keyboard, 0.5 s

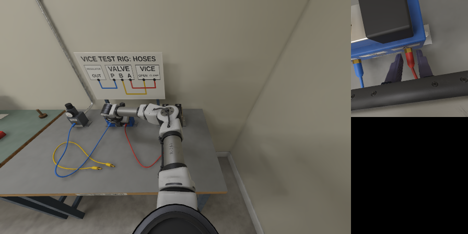R -348 564 598, -1 87 49, 100 0 1, 28. Base. Head 0 40. Camera 623, 0 64 76, 100 0 0

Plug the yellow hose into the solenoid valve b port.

> a8 r49 s65 e16
